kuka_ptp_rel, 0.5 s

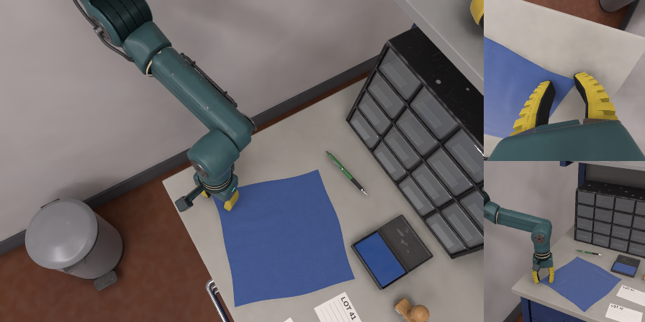R joints -18 -36 68 46 0 -78 79, 306 35 7, 1 0 -100, -87 -49 -1, 38. Torso joints 465. Camera 567 -57 863, -34 20 -92, 49 87 1

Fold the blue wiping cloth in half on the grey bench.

PTP_REL {A1 -0.15, A2 2.70, A3 -1.02, A4 -1.58, A5 0.26, A6 0.07, A7 0.44}
GRIP(16.1)
